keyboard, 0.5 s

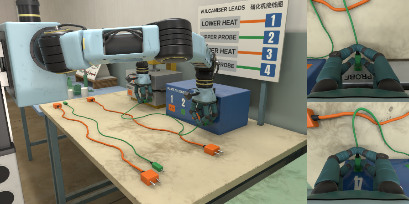R 179 323 866, 0 100 0, -58 0 82, 0, tips 19 -6 128, 19 4 128, -19 13 131, -19 -13 131. L -56 321 1182, -1 100 0, -57 0 82, 0, tips 19 3 131, 19 -7 132, -19 -13 131, -19 13 131. Base. Camera 375, 0 27 96, 100 1 0

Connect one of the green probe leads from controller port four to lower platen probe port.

L> d3 r1 w3
